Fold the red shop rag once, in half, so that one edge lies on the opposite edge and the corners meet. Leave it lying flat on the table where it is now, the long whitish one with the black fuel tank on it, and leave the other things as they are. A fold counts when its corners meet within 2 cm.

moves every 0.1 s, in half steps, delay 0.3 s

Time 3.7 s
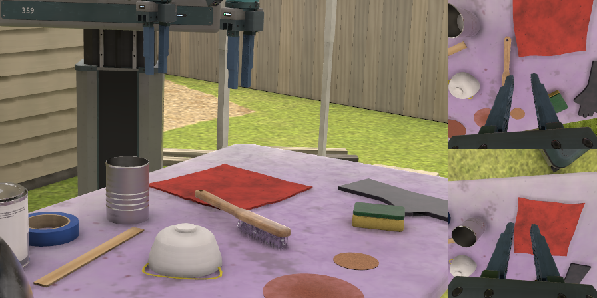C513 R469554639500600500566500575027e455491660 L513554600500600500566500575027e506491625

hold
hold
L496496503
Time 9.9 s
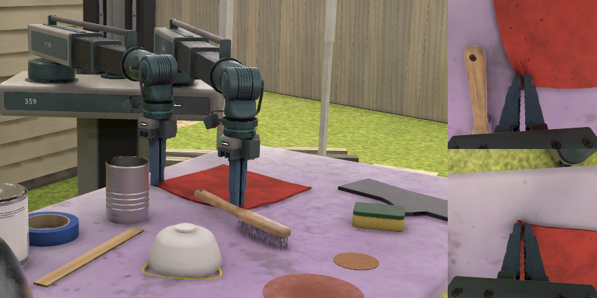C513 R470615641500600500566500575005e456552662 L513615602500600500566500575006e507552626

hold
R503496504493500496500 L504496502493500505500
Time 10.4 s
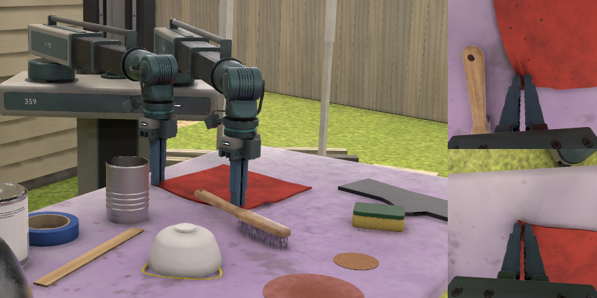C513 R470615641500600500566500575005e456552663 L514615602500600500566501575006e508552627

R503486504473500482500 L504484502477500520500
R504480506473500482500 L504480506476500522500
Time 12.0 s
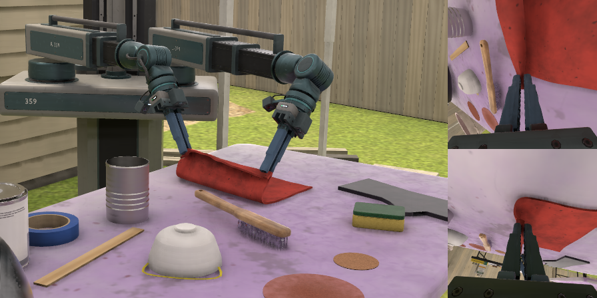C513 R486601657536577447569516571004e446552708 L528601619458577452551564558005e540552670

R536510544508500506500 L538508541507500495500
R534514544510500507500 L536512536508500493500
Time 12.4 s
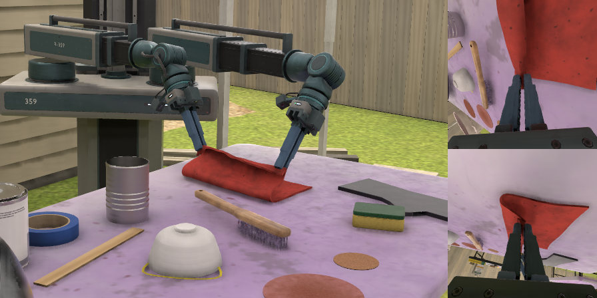C513 R495602668534579449569516571004e456552716 L538602630460579453552562559005e547552679

R506506514505500503500 L511504514
hold
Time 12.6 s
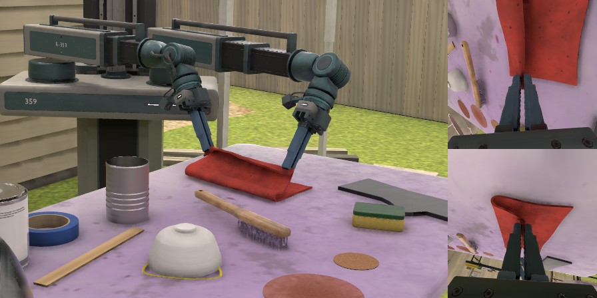C513 R499603672532582452568515572004e459552717 L542603633462581456553558561005e549552680

hold
R497498501500500500500
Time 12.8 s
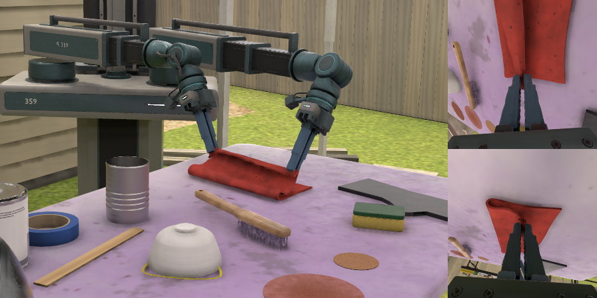C513 R501604674531584455568514572004e461552717 L543604635464583458555556563005e550552681

hold
hold
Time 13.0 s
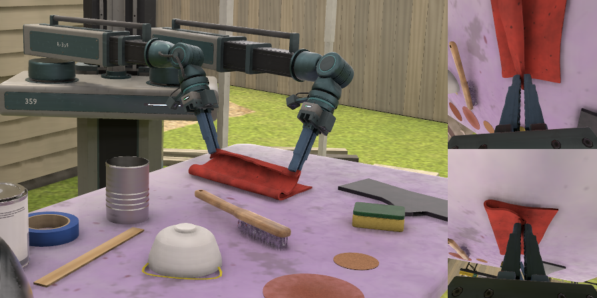C513 R501605674531584455568514572004e461552717 L544604636464583458555555563005e550552681

R502508505506500505500 L502506505505500494500
R505518512514500512500 L505514509512500490500
R508522515520500514500 L507516512515500487500
R509522518522500513500 L506516514515500487500
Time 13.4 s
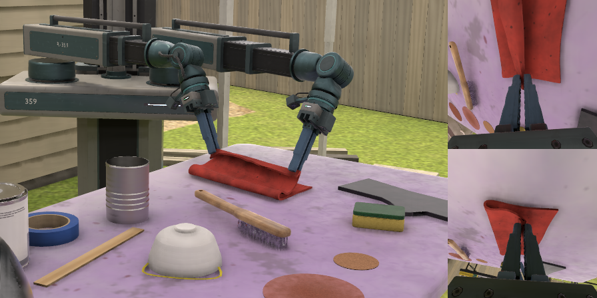C513 R501605675530585456568514572004e462552717 L544605636464584458555555563005e549552681

R507516517519500511500 L505514513512500488500
R505512513513500509523 L505510509509500491522
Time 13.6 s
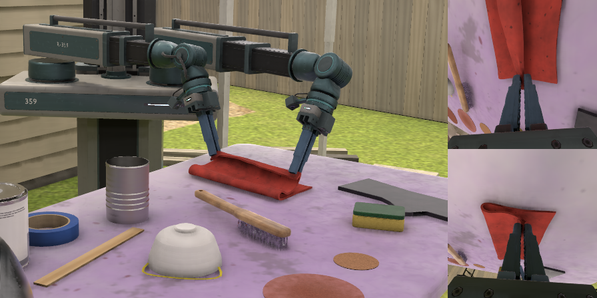C513 R502608676526589461567512573004e466552714 L545607637468587463557549566005e548552679

L502504505505500494500
hold
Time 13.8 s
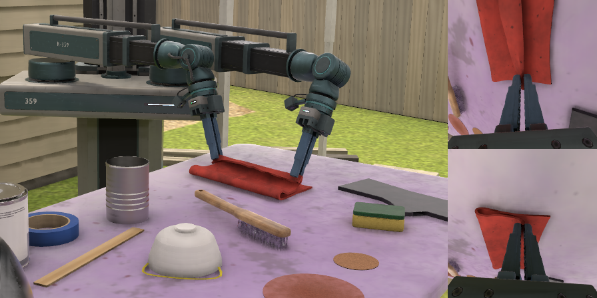C513 R503609677522592467567510574004e468552713 L545608638471590467559544568005e547552678

hold
hold
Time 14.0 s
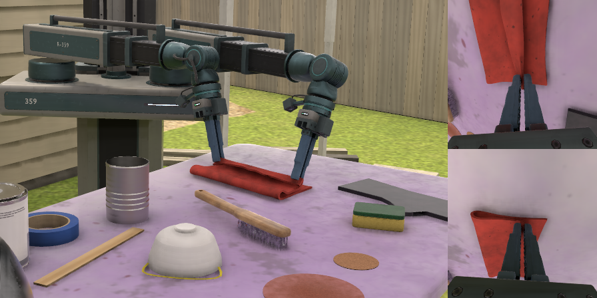C513 R504611679519594473566509574004e472552711 L546610639474592470560539569005e546552677

hold
hold
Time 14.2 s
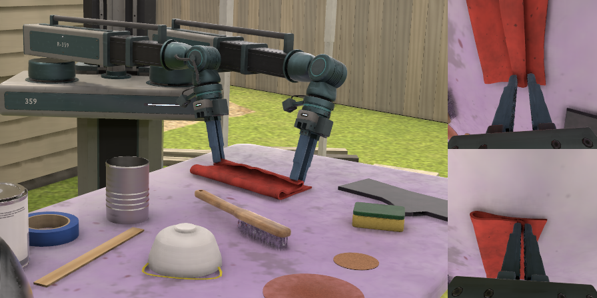C513 R504611679518594473566509574004e472552711 L546610639475592471561538570024e546552677

L497496501
hold
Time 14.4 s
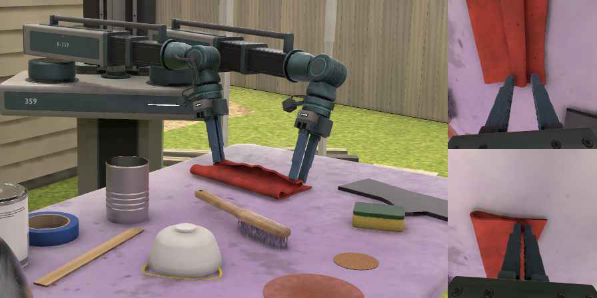C513 R504611679518594473566509574009e471552711 L546610639475592471561538570027e546552677

hold
hold
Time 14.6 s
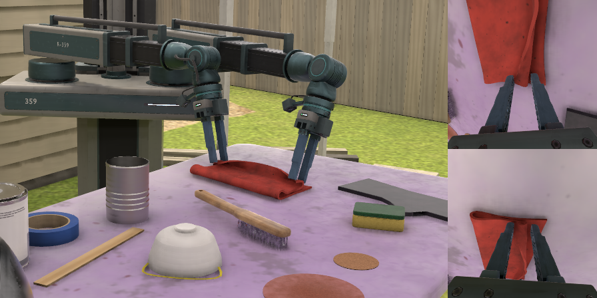C513 R504611679518594473566509574027e471552711 L546610639475592471561538570027e546552677

R499494502 L497492501
R499484502e500486500 L497482501e500486500
R497468501e500472500 L499468502e500472500
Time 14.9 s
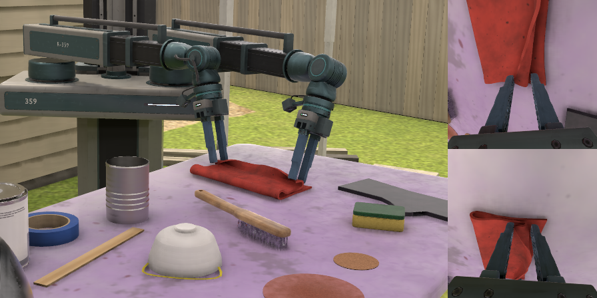C513 R504611679518594473566508574027e471552711 L546610639475592471561538570027e546552677

R497454501e499460502 L499452502e503460504
R497442501e497456505 L499442502e505456504
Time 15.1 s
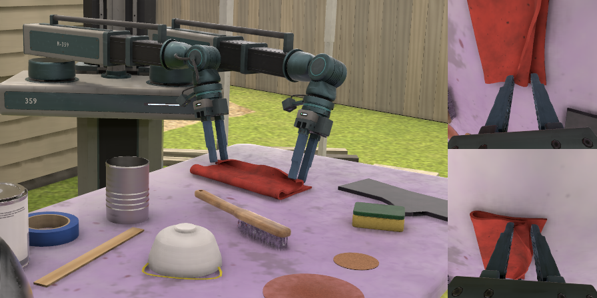C513 R504610679518594473566508574027e472551711 L546609639475592471561538570027e546551677

R499440502e497456505 L497440501e504456506
R498444504e498456504 L497442501e503456504
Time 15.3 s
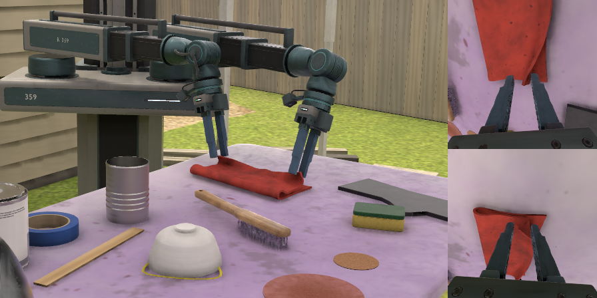C513 R504606679519594473566509574027e471546711 L546605639475592471561539570027e546546677

R499442502e499456502 L499442502e503456504
R497444501e500456500 L499444502e502456501
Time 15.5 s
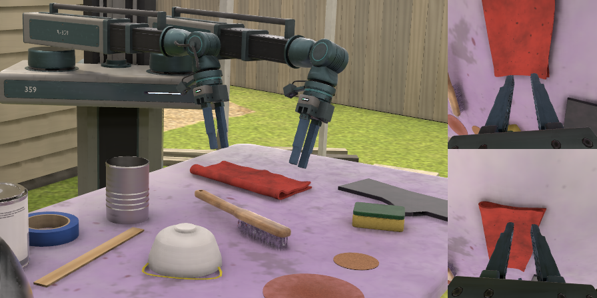C513 R504602679519594472566509574027e471544711 L546600639474592470560540569027e546544677

R497444501e500456500 L497442501e502456501
R497444501e500456500 L497444501e500456500
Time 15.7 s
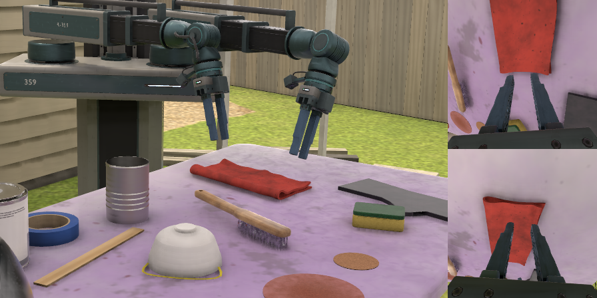C513 R504595679519594472566509574027e471536712 L546594639474592470560540569027e546536678

R499452502e504456495 L499452502e499456497
R499466502e505466494 L497466501e495466496
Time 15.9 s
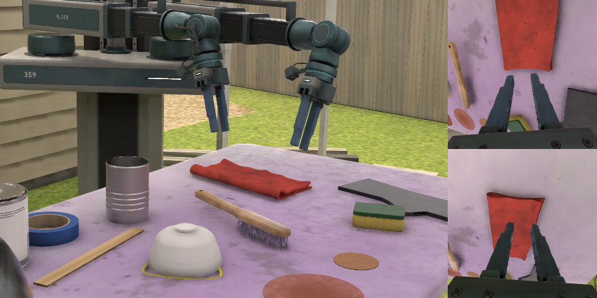C513 R504590679519594472566509574027e471531711 L546589639474592470560540569027e546531678

R497484501 L497484501
hold
